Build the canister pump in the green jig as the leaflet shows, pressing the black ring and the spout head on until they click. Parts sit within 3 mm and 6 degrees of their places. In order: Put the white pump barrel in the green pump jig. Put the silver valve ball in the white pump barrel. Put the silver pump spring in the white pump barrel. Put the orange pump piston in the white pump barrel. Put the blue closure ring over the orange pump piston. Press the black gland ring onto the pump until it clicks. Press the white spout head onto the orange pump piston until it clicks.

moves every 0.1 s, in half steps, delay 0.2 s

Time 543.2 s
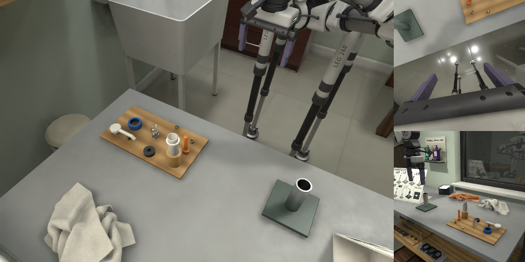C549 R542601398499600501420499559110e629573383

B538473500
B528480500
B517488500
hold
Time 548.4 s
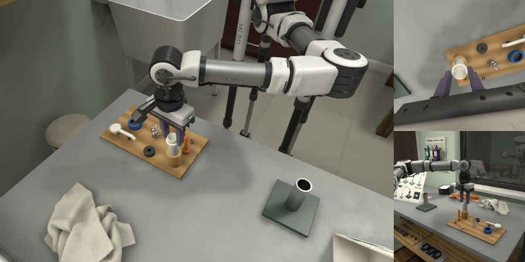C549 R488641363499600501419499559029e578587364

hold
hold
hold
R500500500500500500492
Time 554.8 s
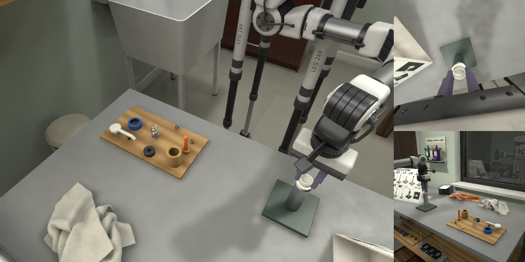C549 R566637327499600501419499559027e630588392

R500506500
hold
hold
R500504500501500498515
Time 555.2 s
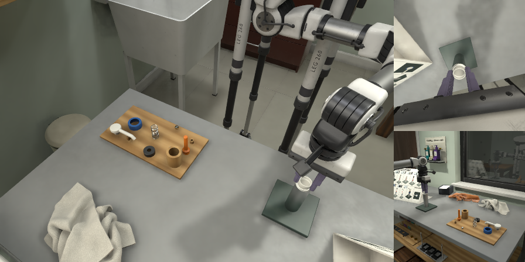C549 R566638327499600500419499559027e630589392

R500504500501500498513
hold
hold
hold
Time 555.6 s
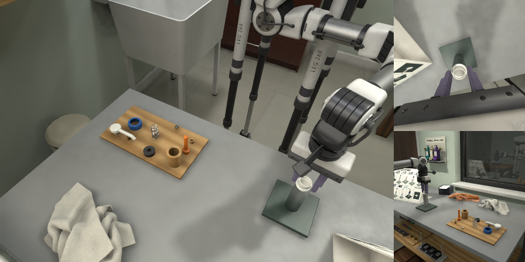C549 R566639327499600501419499559042e630589391

hold
hold
hold
R500492500
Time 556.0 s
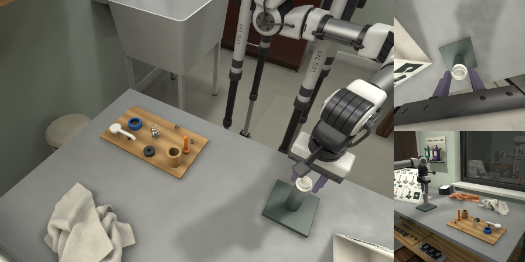C549 R566639327499600501419499559040e630589391

R499484502
R499470502
R496460504
R479458519
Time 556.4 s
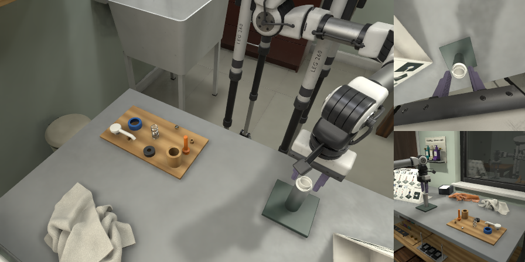C549 R566636327500600501419499559040e629587391

R457466537
R437488554
R425508565
R417518573
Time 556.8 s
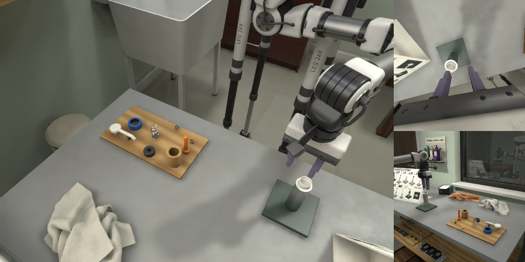C549 R558629334500600500419499559040e628584391

R416518574
R416518574
R418518575
R418520575
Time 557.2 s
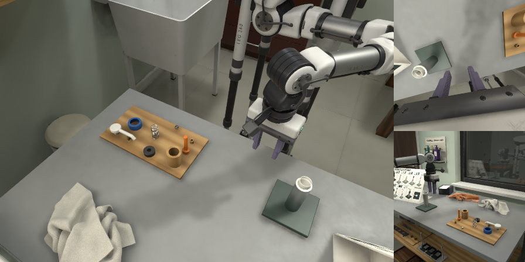C549 R543632347500600500419500559040e625583387

R418520575
R418518575
R418516575
R416518574
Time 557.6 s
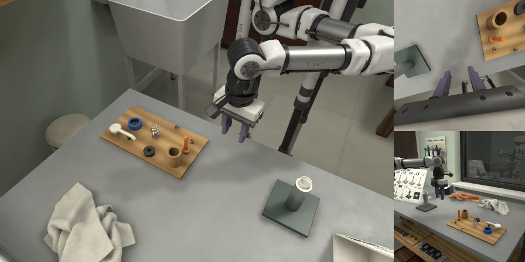C549 R526636363500600500419500559040e616583380

R416520574
R416518574
R417516573
R418522571
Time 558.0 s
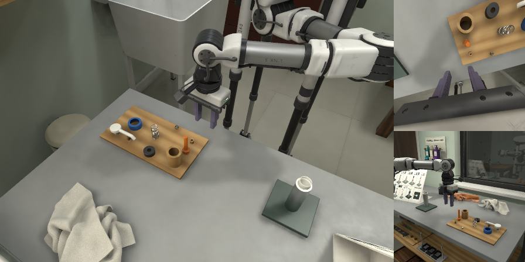C549 R508640379500600500419500559040e600582371

R423534569
R442550554
R462560535
R481560515
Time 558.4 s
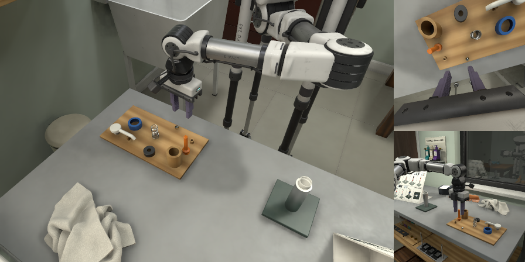C549 R490648394500600500419500559040e575583364

R493552505
R498536499
R498522499
R499510497
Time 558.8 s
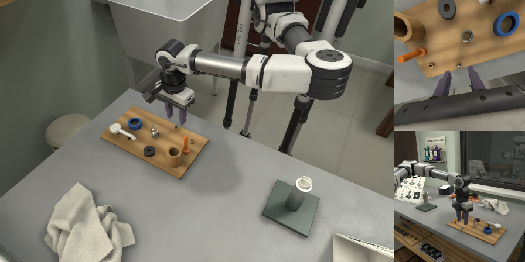C549 R488658396500600501419499559040e571587363

hold
hold
hold
hold
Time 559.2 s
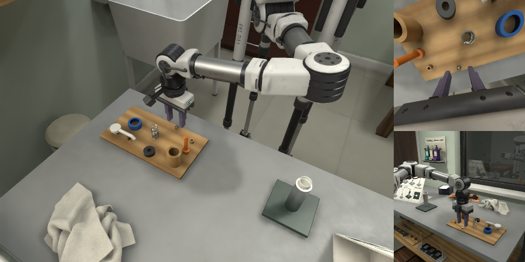C549 R488660396500600501419499559040e571589363

R502502501499500502492
R502504501
R501510498
R501516498
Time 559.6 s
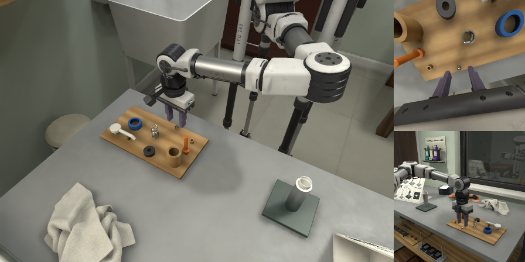C549 R488660396499600500419499559040e571589363

R501520498501500498496
R500522500
R500520500
R500518500
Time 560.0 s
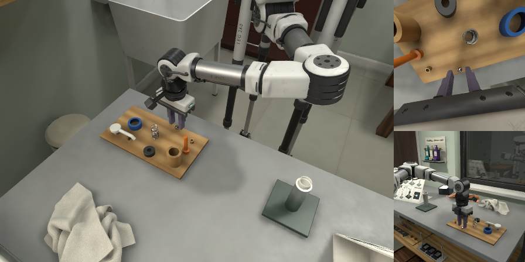C549 R488664396499600501419499559028e571591362

R501512498
hold
R500502500
hold
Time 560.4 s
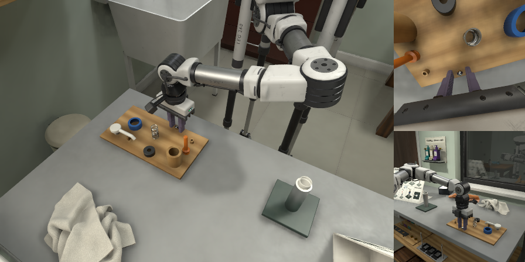C549 R488667396500600501419499559028e570592362

hold
hold
R500500500500500500497
hold
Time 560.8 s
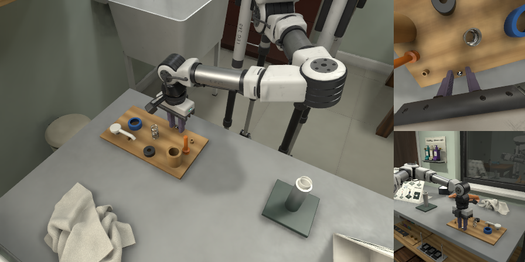C549 R488667396499600501419499559028e570592362

R500500500500500500496
hold
hold
R500500500500500500497
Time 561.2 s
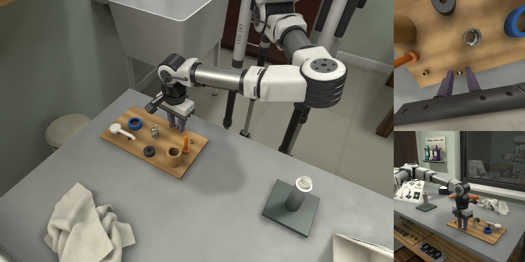C549 R488667396499600501419499559024e570592362

hold
R500500500500500500497
hold
R500500500500500500497
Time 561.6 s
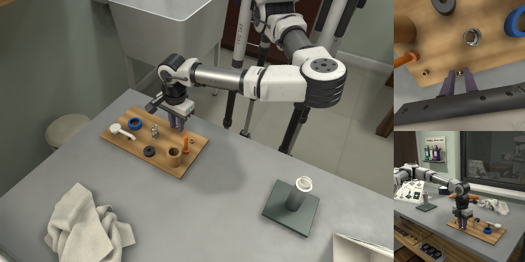C549 R488667396499600501419499559018e570592362

hold
R500500500500500500497
hold
R500500500500500500497
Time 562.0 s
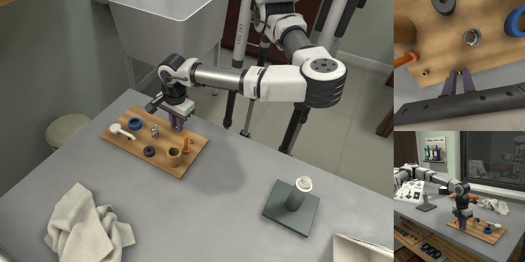C549 R488667396499600501419499559013e570592362

hold
hold
hold
hold
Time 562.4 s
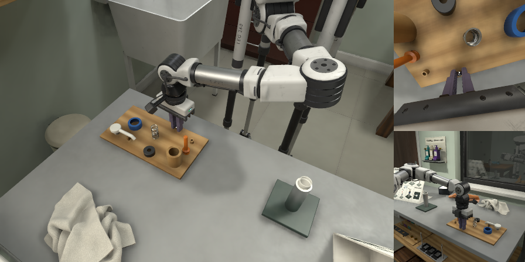C549 R488667396499600501419499559013e570592362

R500496500
R500490500
R500478500
R500468500
